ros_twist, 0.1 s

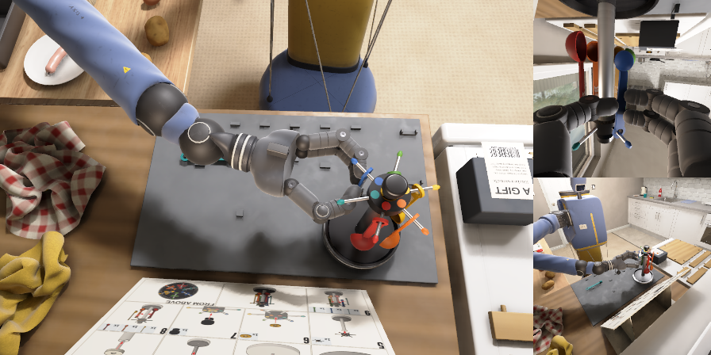R 812 126 1025, 8 100 -4, -100 8 1, 6, tips 0 -16 159, 15 12 160, -15 12 160. Base. Camera 1040 48 1555, -37 -12 -92, -21 98 -5

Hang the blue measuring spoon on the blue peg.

twist: {linear: {x: 0.000, y: 0.000, z: 0.000}, angular: {x: 0.00, y: 0.00, z: 0.00}}
gripper: {position: 0.004}
thumb: {thumb_x: 0.000, thumb_y: -0.020, thumb_z: 0.005}
index: {index_x: 0.000, index_y: 0.020, index_z: 0.010}
middle: {middle_x: 0.000, middle_y: 0.020, middle_z: 0.010}
cmd_vel: {linear: {x: 0.000, y: 0.000}, angular: {z: 0.00}}
